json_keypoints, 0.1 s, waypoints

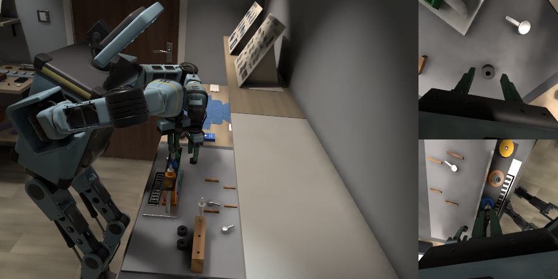R 387 -34 216, 1 2 -100, -75 -66 -2, 9. L 409 214 55, 0 -1 -100, -57 82 -1, 57. Base. Camera 692 -1065 831, -15 87 -47, 97 21 8
{"right": {"points": [386.3, -35.8, 336.4, 398.0, -24.1, 216.6, 376.1, -43.2, 216.2]}, "left": {"points": [408.9, 215.2, 174.7, 386.9, 245.8, 54.5, 430.9, 182.8, 55.0]}, "base": [0.0, 0.0, 0.000]}

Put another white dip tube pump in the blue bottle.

{"right": {"points": [386.3, -35.8, 332.4, 394.6, -27.0, 212.6, 379.5, -40.3, 212.2]}, "left": {"points": [409.7, 214.6, 173.9, 387.3, 245.8, 53.9, 430.7, 182.3, 54.0]}, "base": [-0.4, -0.5, 0.000]}
